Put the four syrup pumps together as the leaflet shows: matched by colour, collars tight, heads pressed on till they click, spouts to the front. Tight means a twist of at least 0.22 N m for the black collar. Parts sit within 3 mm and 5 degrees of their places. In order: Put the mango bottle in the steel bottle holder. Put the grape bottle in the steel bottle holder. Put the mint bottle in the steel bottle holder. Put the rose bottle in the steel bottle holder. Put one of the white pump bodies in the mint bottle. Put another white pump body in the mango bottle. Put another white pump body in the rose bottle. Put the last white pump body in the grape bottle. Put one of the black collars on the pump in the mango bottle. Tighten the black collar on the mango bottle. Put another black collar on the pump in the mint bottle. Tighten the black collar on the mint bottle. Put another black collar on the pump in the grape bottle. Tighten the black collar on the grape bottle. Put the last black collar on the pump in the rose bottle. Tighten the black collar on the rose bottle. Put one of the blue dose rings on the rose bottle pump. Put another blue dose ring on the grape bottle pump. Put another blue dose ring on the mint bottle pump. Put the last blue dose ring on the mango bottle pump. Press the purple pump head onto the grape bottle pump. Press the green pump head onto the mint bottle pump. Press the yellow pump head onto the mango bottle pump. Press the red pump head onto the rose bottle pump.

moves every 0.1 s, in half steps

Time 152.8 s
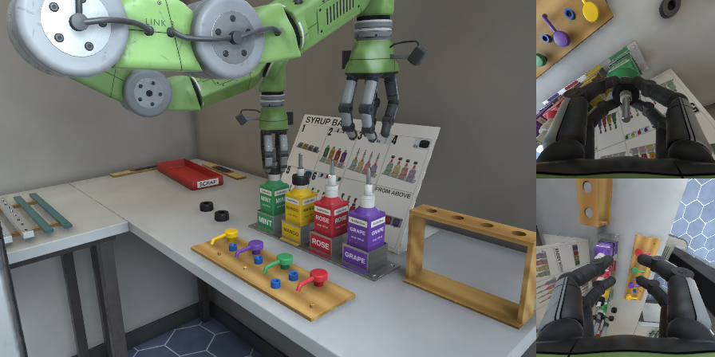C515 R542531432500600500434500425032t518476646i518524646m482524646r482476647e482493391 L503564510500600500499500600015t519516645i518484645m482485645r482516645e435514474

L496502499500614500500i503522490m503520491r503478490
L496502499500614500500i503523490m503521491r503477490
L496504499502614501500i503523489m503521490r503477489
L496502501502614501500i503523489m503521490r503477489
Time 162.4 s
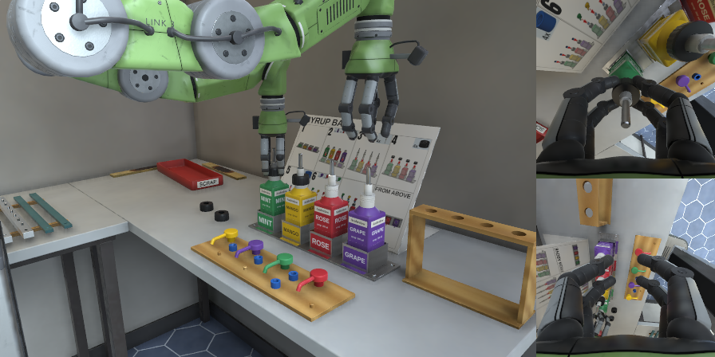C515 R542531433500600500434500425032t518476646i518524646m482524646r482476647e482493391 L502566510500600500489500401015t520516645i518484645m482486645r482516645e434506474

L498500499500504500500i501527486m501525487r501472485
Li501527486m501526487r501472486
Li501528486m501526487r501472486
Lt499487494i501522490m501520491r501478490
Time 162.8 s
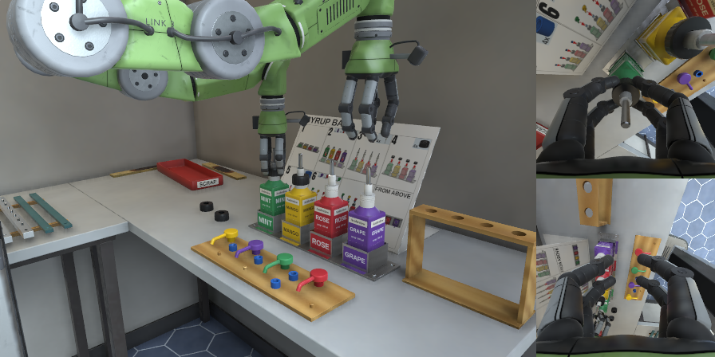C515 R542531433500600500434500425032t518476646i518524646m482524646r482476647e482493391 L502566510500600500487500401015t519516645i518484645m482485645r482516645e434506474

L498498499500496500500t500495498i500508497m500507497r500492497
L498498499500494500500t500501500i500499500m500499500r500501500
L500498500500492500500t500501500i500499500m500499500r500501500
L498500499500488500500t500501500i500499500m500499500r500501500
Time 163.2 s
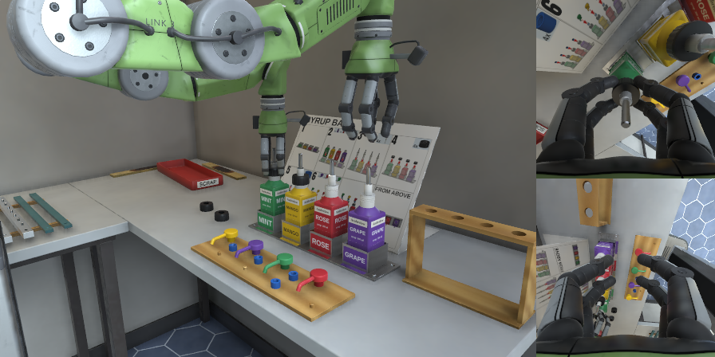C515 R542531433500600500434500425032t518476646i518524646m482524646r482476647e482493391 L503566510500600500491500400019t519518645i518482645m482483645r482518645e434506474

L498500499500478500500t500502500i500498500m500498500r500502500
L498498499501464498500t499506500i500494500m500493500r500506500
Re502502501 L498498499501432498500t499508501i500492501m500491501r500508501e500494500
L499500498500400500500t499507501i500493501r500508501
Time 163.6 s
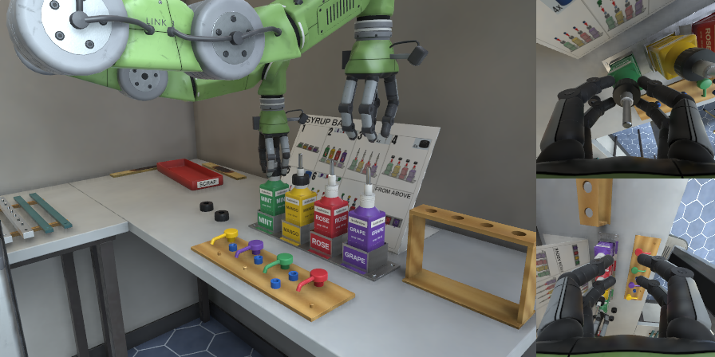C515 R542530433500600500434500425032t518476646i518524646m482524646r482476647e482494391 L503566510500600500532500405032t519525646i518476646m482476646r482524646e434506474

L499498498500386500500t500503501i500496501r500504501
L498498499500384500500
L498498499500384500500
L498498499500382500500
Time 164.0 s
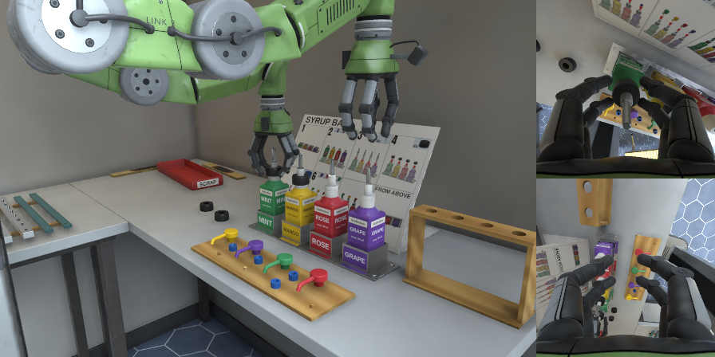C515 R542531433500600500434500425032t518476646i518524646m482524646r482476647e482494391 L503566510500600500593500464036t519526646i518474646m482474646r482527647e434508474

L498498499500382500500
L498498499502384501500
L499498498502384501500
L499498498500384500500
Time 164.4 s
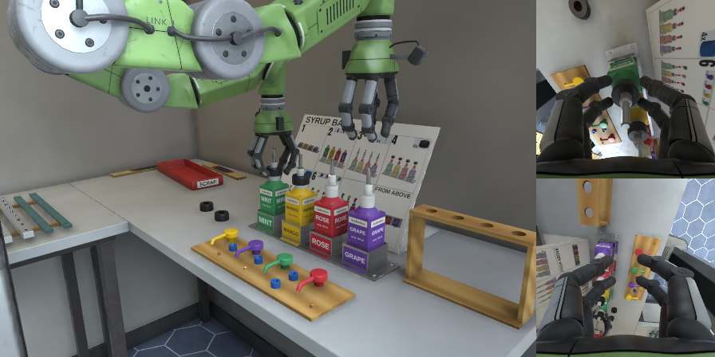C515 R542531433500600500434500425032t518476646i518524646m482524646r482476647e482494391 L503565510500600500587500549036t519526646i518474646m482474646r482527647e435512474

L498498499500384500500
L498498499500382500500
L498498499500382500500
L498498499500384500500
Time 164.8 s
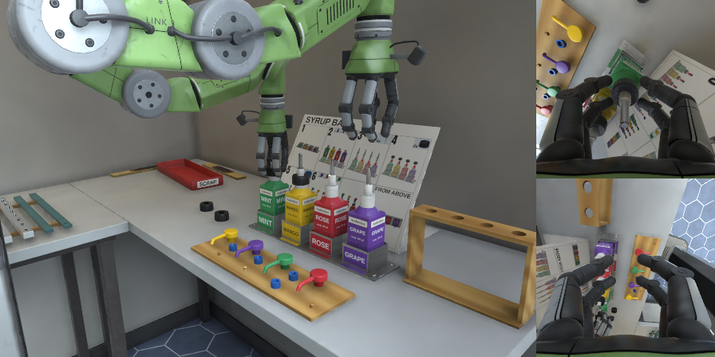C515 R542531433500600500434500425032t518476646i518524646m482524646r482476647e482494391 L503565510500600500528500596036t519526646i518474646m482474646r482527647e435515474

L498498499500384500500
L499498498500384500500
L498498499500382500500
L498498499500382500500
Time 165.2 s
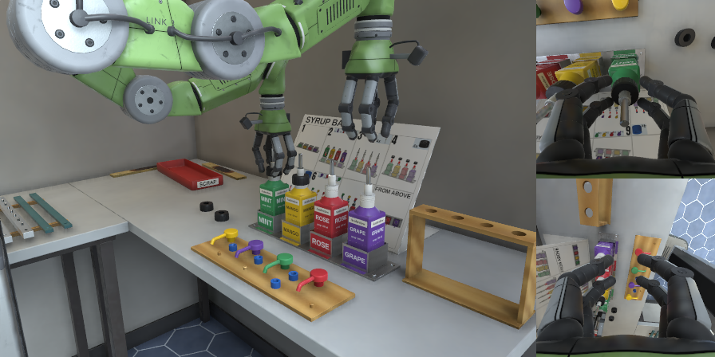C515 R542531433500600500434500425032t518476646i518524646m482524646r482476647e482494391 L503565510500600500435500576036t519526646i518474646m482474646r482527647e435517474

L498498499500384500500
L499498498500384500500
L499498498500384500500
L498500499500384500500
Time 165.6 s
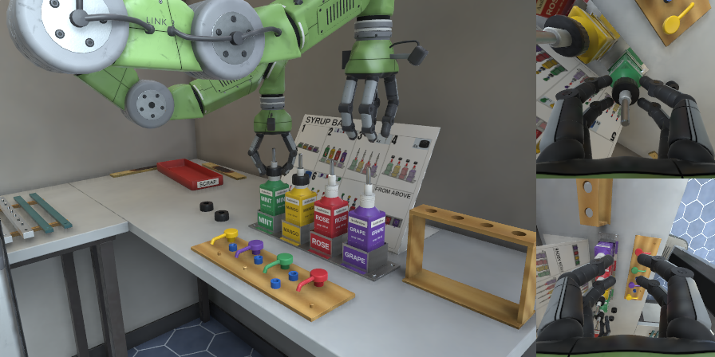C515 R542531433500600500434500425032t518476646i518524646m482524646r482476647e482494391 L503565510500600500400500499036t519526646i518474646m482474646r482527647e436520475

L498498499500382500500
L498498499500382500500
L498498499500384500500
L498498499500392500500
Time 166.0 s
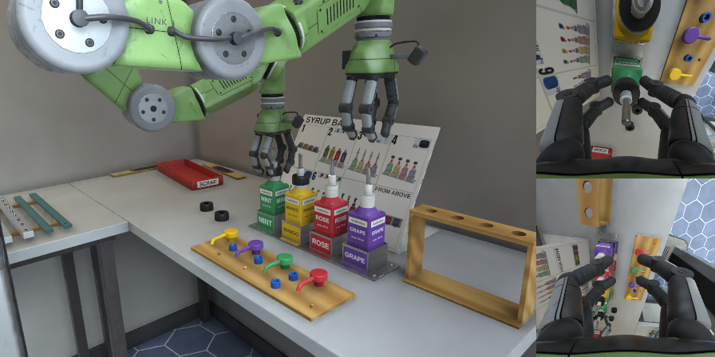C515 R542531433500600500434500425032t518476646i518524646m482524646r482476647e482494391 L503565510500600500437500422036t519526646i518474646m482474646r482527647e436521475

L498498499500432500500
L498498499500476500500
hold
hold
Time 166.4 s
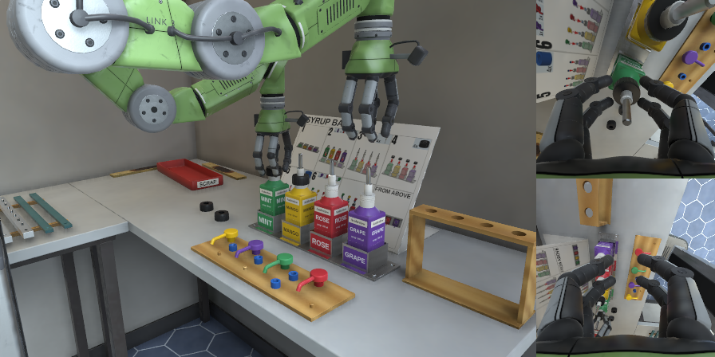C515 R542531433500600500434500425032t518476646i518524646m482524646r482476647e482494391 L503565510500600499454499411036t519526646i518474646m482474646r482527647e437522475

L499498498500504500500t500495500i500505500m500505500r500495500
L499500498500506500500t500490500i500510500m500510500r500490500
L498500499500508500500t500493498i500510497m500510497r500489497
L496500499501516498500t499500500i500501500m500500501r500499500
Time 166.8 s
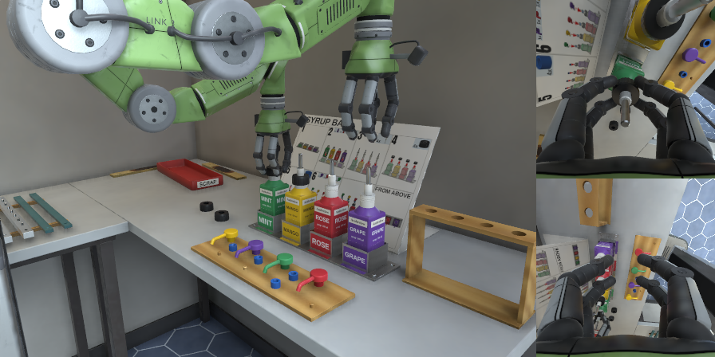C515 R542531433500600500434500425032t518476646i518524646m482524646r482476647e482494391 L503565510500600499449499414021t519519646i518481645m482482645r482518646e437522475

L498502499501552498500t500501501i500499501m500499501r500500501
L498502499500590500500t500489497i500514496m500514496r500485495
L498502499500608500500t500477491i500531486m500531486r500469486
L498500499500612500500t500472485i500539477m500539477r500460476
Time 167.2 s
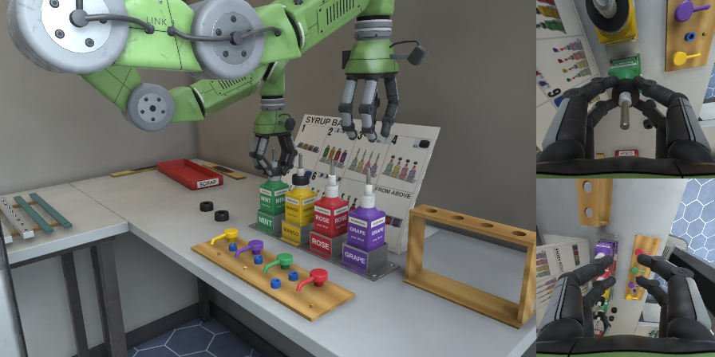C515 R542531433500600500434500425032t518476646i518524646m482524646r482476647e482494391 L503566510500600500407500463016t519516645i518483646m482484645r482516646e436521475

L498498499500612500500t499476488i500535481m500534481r500465481
L499498498500612500500t499480490i500530484m500529485r500470484
L499500498500612500500t498482492i500528486m500526487r500473486
L498500499500612500500t498484492i500526487m500524488r500474487
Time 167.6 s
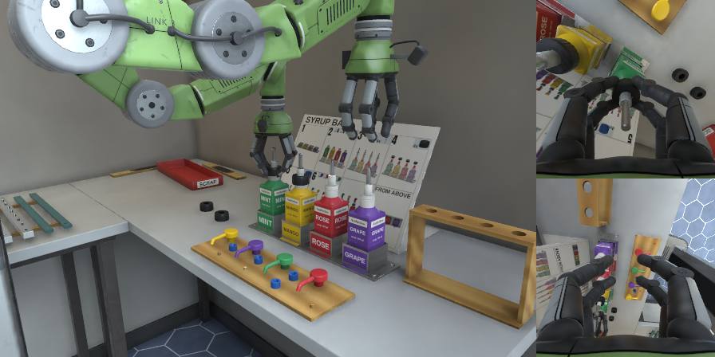C515 R542531433500600500434500425032t518476646i518524646m482524646r482476647e482494391 L503566510500600500411500545015t520515645i518484645m482485645r482516645e436520475

L496498499500612500500t498484493i500525488m500523489r500475488
L498498499500612500500t498485493r500476488
L498498499500612500500i500524489m500522490r500476489
L498498499500612500500
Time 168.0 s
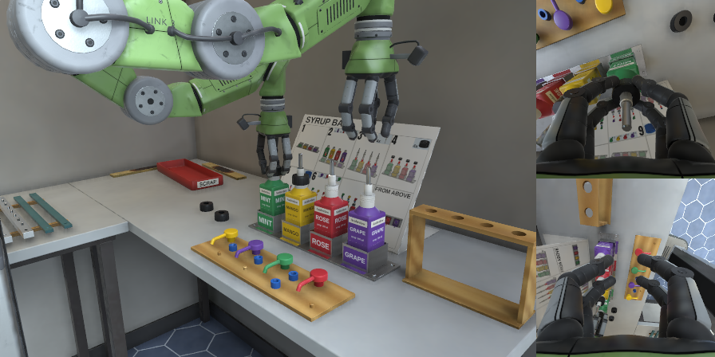C515 R542531433500600500434500425032t518476646i518524646m482524646r482476647e482494391 L503566510500600500475500597016t520516645i518484645m482485645r482516645e435518474

L498498499500612500500r500477489
L498498499500612500500
L498500499500612500500
L496500499500612500500
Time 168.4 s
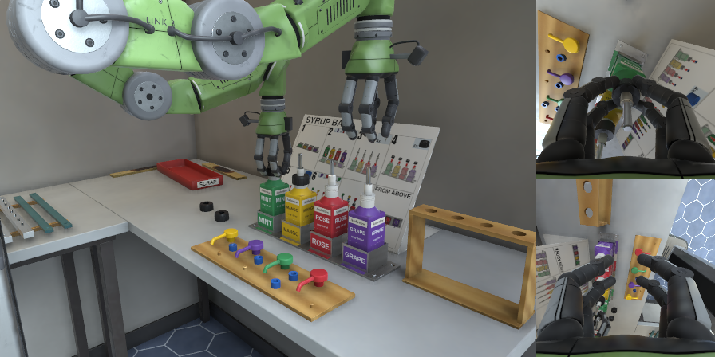C515 R542531433500600500434500425032t518476646i518524646m482524646r482476647e482494391 L503566510500600500556500583016t520516645i518484645m482485645r482516645e435515474

L496498499500612500500
L498498499500612500500
L498498499500612500500
L498500499501612498500
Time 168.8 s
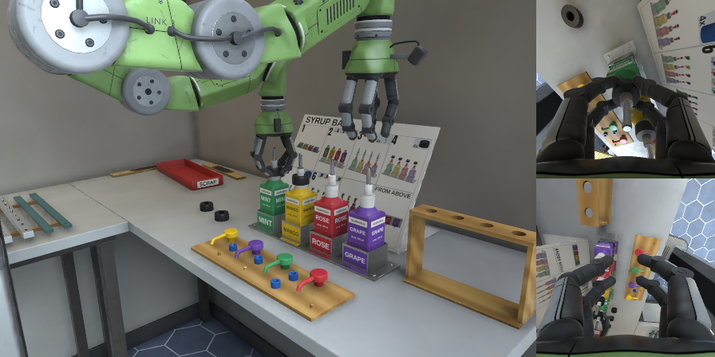C515 R542531433500600500434500425032t518476646i518524646m482524646r482476647e482494391 L503566510500600500599500513016t520516645i518484645m482485645r482516645e435513474

L498498499501612498500
L498498499500612500500
L498498499500612500500
L498498499500612500500
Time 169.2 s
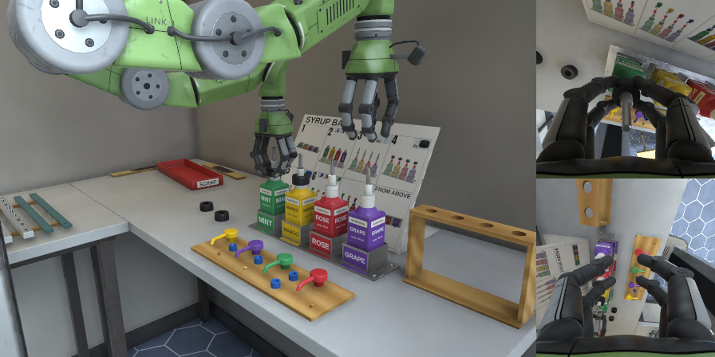C515 R542531433500600500434500425032t518476646i518524646m482524646r482476647e482494391 L502567510500600500576500435016t520516645i518484645m482485645r482516645e435510474

L498498499500610500500
L499498498501612498500t499485494i500523490m500521490
L499498498501612498500
L498498499500604500500
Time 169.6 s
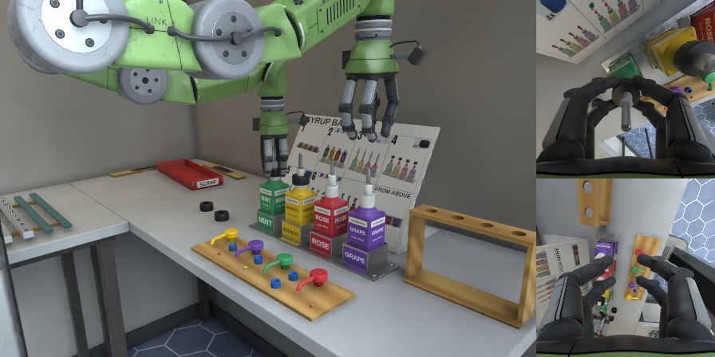C515 R542531433500600500434500425032t518476646i518524646m482524646r482476647e482494391 L503567510500600500503500400016t520516645i518483645m482485645r482516645e434508474

L498500499500564500500
L498500499500522500500t498487494i500522490m500520491r500479490
L498498499500504500500i500521491m500519492r500479491
Lr500480491
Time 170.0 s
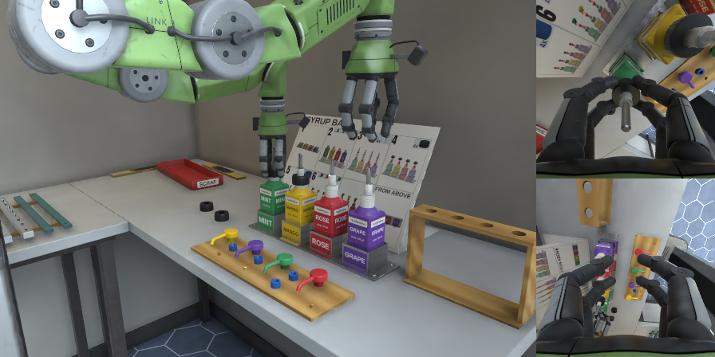C515 R542531433500600500434500425032t518476646i518524646m482524646r482476647e482494391 L503567510500600500484500401016t520516645i518483645m482485645r482516645e434507474

Lt499488495i500520491m500518492
L498498499500496500500t499493497i500513495m500512495r500487495
L498498499500494500500t499503500i500500499m500499499r500500499
L498498499500492500500t499510501i500491501m500490501r500509501
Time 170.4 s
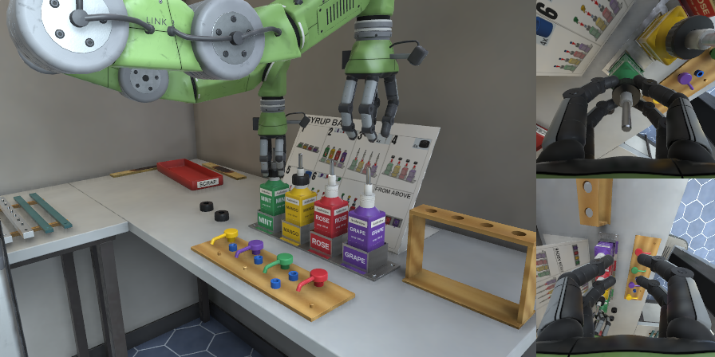C515 R542531433500600500434500425032t518476646i518524646m482524646r482476647e482494391 L503567510500600500487500401019t520518645i518482645m482483645r482518646e434507474

L499496498500490500500t499510501i500490501m500489501r500510501
L499496498500480500500t498509501i500490501m500488502r500511501
L498498499500464500500t499504501i500495501m500495501r500506501
L498500499500430500500t499501500i500499500r500502500
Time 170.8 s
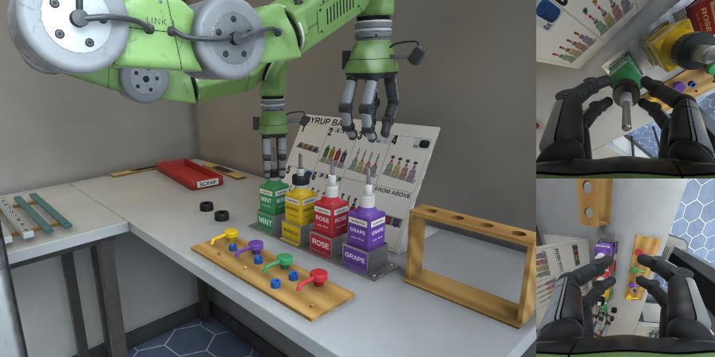C515 R542531433500600500434500425032t518476646i518524646m482524646r482476647e482494391 L503566510500600500509500400039t518528647i518472647m482472647r482528647e435507474

L496498499500400500500t500499500m500501500r500499500
L496498499502388501500
L498498499502386501500
L499498498500384500500
